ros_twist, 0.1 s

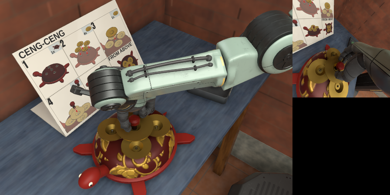R 600 348 129, 0 0 -100, 6 -100 0, 43, tips 20 25 148, 31 88 150, 8 87 149, -13 50 74. Camera 298 768 741, 37 -60 -71, -85 -53 0

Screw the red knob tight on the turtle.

twist: {linear: {x: -0.006, y: -0.005, z: 0.001}, angular: {x: 0.00, y: 0.00, z: 0.72}}
gripper: {position: 0.042}
thumb: {thumb_x: 0.000, thumb_y: 0.000, thumb_z: 0.000}
index: {index_x: 0.000, index_y: 0.000, index_z: 0.000}
middle: {middle_x: 0.000, middle_y: 0.000, middle_z: 0.000}
ring: {ring_x: 0.000, ring_y: -0.014, ring_z: 0.006}
